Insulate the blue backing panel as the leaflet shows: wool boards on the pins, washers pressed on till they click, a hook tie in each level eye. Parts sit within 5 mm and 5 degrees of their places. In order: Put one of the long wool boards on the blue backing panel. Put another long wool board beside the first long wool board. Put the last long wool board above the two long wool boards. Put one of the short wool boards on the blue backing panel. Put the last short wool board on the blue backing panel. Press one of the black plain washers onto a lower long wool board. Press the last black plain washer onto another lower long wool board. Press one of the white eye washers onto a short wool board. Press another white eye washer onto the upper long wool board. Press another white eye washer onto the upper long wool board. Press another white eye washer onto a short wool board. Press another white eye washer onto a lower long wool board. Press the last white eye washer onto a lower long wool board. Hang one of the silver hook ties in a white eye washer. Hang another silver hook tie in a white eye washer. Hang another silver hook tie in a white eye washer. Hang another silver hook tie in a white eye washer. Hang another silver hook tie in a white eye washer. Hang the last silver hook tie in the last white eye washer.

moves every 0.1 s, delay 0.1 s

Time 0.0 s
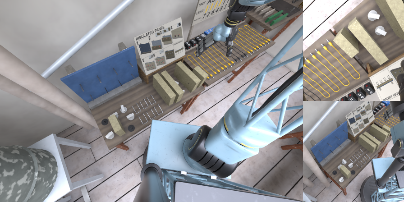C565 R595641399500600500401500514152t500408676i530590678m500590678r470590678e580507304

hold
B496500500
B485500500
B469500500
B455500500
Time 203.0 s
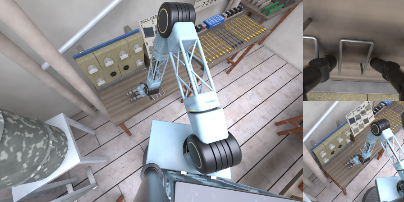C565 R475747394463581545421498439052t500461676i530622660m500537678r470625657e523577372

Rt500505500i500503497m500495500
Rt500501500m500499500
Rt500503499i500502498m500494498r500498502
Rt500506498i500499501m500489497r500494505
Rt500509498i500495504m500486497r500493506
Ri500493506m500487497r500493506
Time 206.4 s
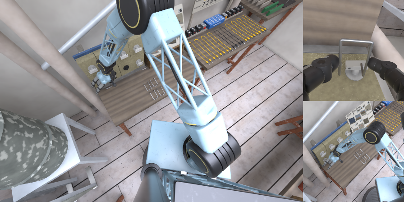C565 R413705384469594512425483437044t500465676i530594676m500532678r470594676e494548340

R472504507503504491500e462516480
R481507508e475516490
R493506507501501498500e488511498
R498502503
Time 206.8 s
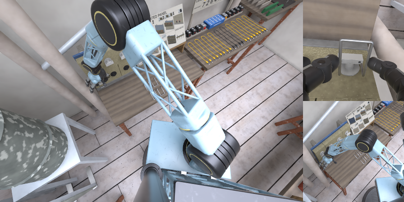C565 R402706387481597516420494440044t500465676i530594676m500532678r470594676e481553333

R500500500
hold
hold
hold
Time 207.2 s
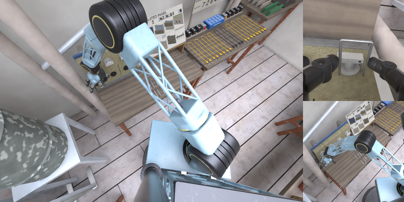C565 R401707387481597516420495440044t500465676i530594676m500532678r470594676e479555333

R499501502499500499500
R498502504497500498500
R498505505496500498500
R499506504
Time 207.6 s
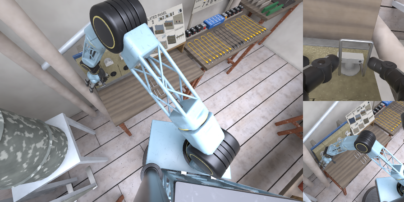C565 R401708388483597515420495440044t500465676i530594676m500532678r470594676e479556334

R499506501499500499500
R499506500
R500507500
R501506500
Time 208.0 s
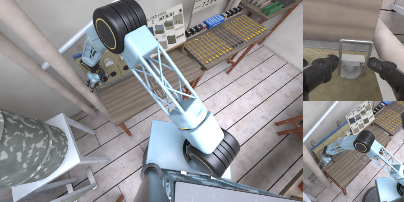C565 R400710389485598513420495440044t500465676i530594676m500532678r470594676e479559336

R501503500
hold
hold
hold
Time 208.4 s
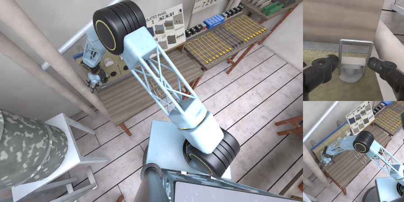C565 R401712389484598513420495440044t500465676i530594676m500532678r470594676e478560337

R500503499
R500506499499500500500
R501508499
R501508500499500499500
R501508500499500499500
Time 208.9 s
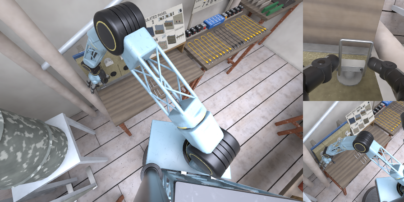C565 R401714389485598512420495440044t500465676i530594676m500532678r470594676e478562337

R500508500t500507499m500490498
R500505501499500500500t500502499m500497499
Rt500499500m500501500
hold
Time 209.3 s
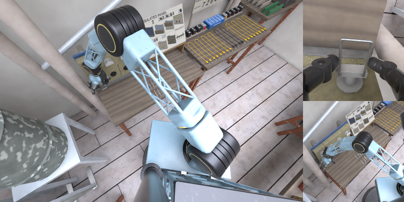C565 R401717389486598511420495440044t500465676i530594676m500533678r470594676e477565339

Rt500499500
Rt500499500m500501500
Rt500497500m500503500
Rt500495500m500504500
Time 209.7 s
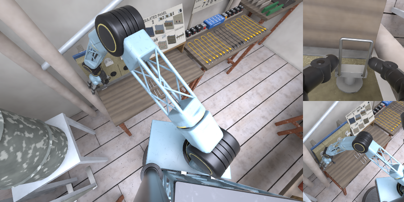C565 R401717389485598510420494440048t500464676i530594676m500534678r470594676e478565339

Rt500496500i500506497r500506497
Ri500518491r500516491
Ri500520489r500517491
Ri500519488r500516490
